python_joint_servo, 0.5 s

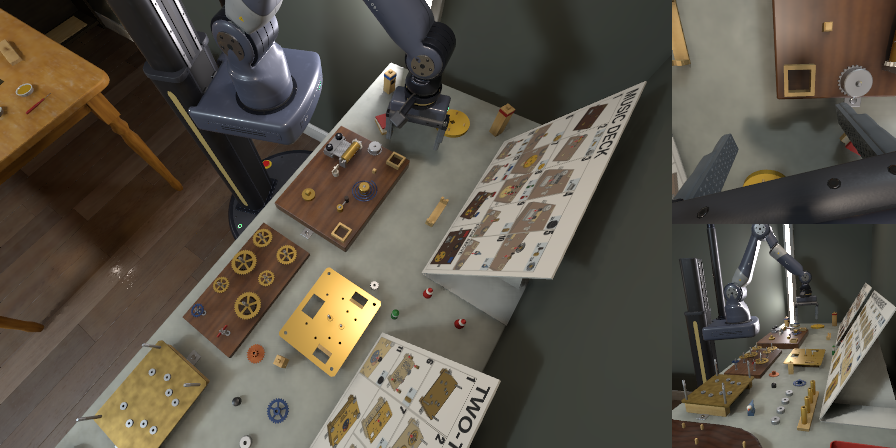R joints 11 35 99 -1 46 84, 458 -79 95, 0 -1 -100, -100 8 0, 99. Torso joints 505. Base. Camera 470 -598 720, -18 39 -90, 96 27 -8
arm.servo_j([0.192, 0.614, 1.730, -0.009, 0.796, 1.468])
arm.gripper.move(0.099)
torso.move(0.505)
base.move(0.000, 0.000, 0.000)

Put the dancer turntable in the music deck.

arm.servo_j([-0.087, 0.752, 1.483, -0.009, 0.897, 1.249])
arm.gripper.move(0.106)
